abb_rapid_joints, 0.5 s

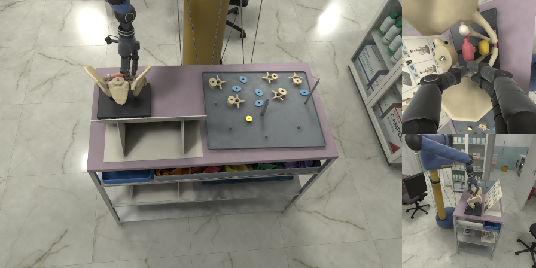R joints 86 132 -109 129 -61 -22 -46, 180 -761 1063, 15 -19 -97, -60 76 -25, 4, tips 0 -16 176, 15 6 176, -15 15 179. Torso joints 937. Base. Camera 1033 -1203 2159, -34 38 -86, 66 75 6
MoveAbsJ [85.9,131.8,-108.6,129.3,-60.8,-21.8,-46.1], vmax, fine, tool0;
g_MoveTo 3.5;
Set_thumb [0.0,-15.7,176.5];
Set_index [15.2,5.6,176.1];
Set_middle [-15.2,15.2,179.0];
Set_torso [937.5];
Set_base [0.0,0.0,0.0];

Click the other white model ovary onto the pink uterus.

MoveAbsJ [86.0,131.6,-109.4,129.1,-60.2,-22.2,-46.4], vmax, fine, tool0;
g_MoveTo 0.0;
Set_thumb [0.0,-4.7,172.0];
Set_index [15.2,1.3,174.5];
Set_middle [-15.2,1.1,172.4];
